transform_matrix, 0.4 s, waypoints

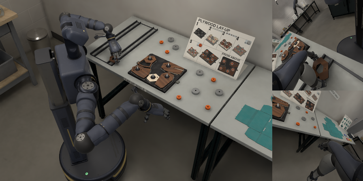R 382 -419 155, 0 0 -100, 100 0 0, 96, tips 15 -12 123, 21 106 124, 4 106 125, -13 107 122, -28 104 102. L 331 306 24, 0 -1 -100, -15 99 -1, 77, tips 15 0 124, 24 -91 126, 7 -93 125, -10 -40 66, -21 -39 60. Base. Camera 39 -1302 1351, 18 67 -72, 95 -31 -4
right matrix: 0.000 1.000 -0.001 0.382 1.000 0.000 0.000 -0.419 0.000 -0.001 -1.000 0.155; gripper: 0.096; thumb: 0.015 -0.012 0.123; index: 0.021 0.106 0.124; middle: 0.004 0.106 0.125; ring: -0.013 0.107 0.122; little: -0.028 0.104 0.102
left matrix: -0.988 -0.154 0.003 0.331 -0.154 0.988 -0.006 0.306 -0.003 -0.006 -1.000 0.024; gripper: 0.077; thumb: 0.015 0.000 0.124; index: 0.024 -0.091 0.126; middle: 0.007 -0.093 0.125; ring: -0.010 -0.040 0.066; little: -0.021 -0.039 0.060
base: 0.000 0.000 0.000

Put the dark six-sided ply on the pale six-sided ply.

left matrix: -0.988 -0.154 0.002 0.330 -0.154 0.988 -0.010 0.306 0.000 -0.010 -1.000 0.028; gripper: 0.059; thumb: 0.017 -0.033 0.122; index: 0.023 -0.077 0.126; middle: 0.006 -0.077 0.124; ring: -0.010 -0.040 0.062; little: -0.020 -0.039 0.056
